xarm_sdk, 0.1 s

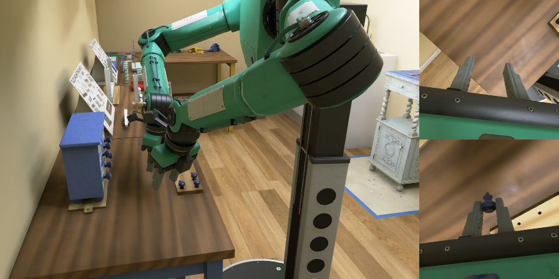R 446 23 88, 16 -2 -99, -28 -96 -3, 20. L 390 297 185, 29 -31 -90, -74 -68 0, 46. Base. Camera 343 1092 625, -7 -92 -39, -100 7 1
right.set_servo_cartesian([445.8, 22.6, 87.9, -178.3, -9.0, -16.8])
right.set_gripper_position(157)
left.set_servo_cartesian([390.0, 297.3, 185.0, -180.0, -25.2, -47.4])
left.set_gripper_position(357)
base.move(0.0, 0.0, 0.0)

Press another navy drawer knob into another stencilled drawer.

right.set_servo_cartesian([460.4, 27.5, 93.3, -178.2, -16.5, -13.3])
right.set_gripper_position(79)
left.set_servo_cartesian([390.0, 297.0, 185.1, -179.9, -25.2, -47.5])
